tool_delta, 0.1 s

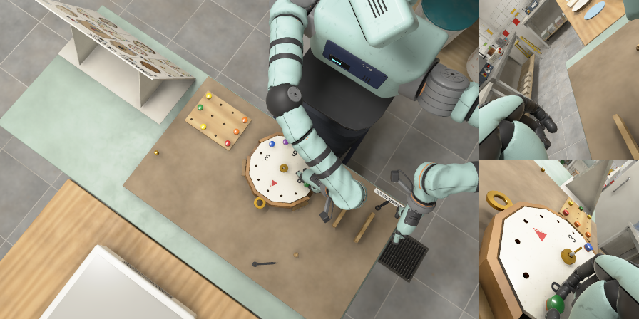R 214 1245 240, 0 100 0, -70 0 71, 6, tips 15 25 90, 15 51 92, 6 38 53. L 427 1147 107, 0 100 0, 27 0 96, 24, tips 14 -14 90, 13 -65 92, 5 -36 62. Base. Camera 1289, 1 97 24, 100 -1 0

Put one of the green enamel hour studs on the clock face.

R500500501500500500494t501509496i502491495m500500500 L500500500500500500501t500500500i500500500m500500500 B500500500
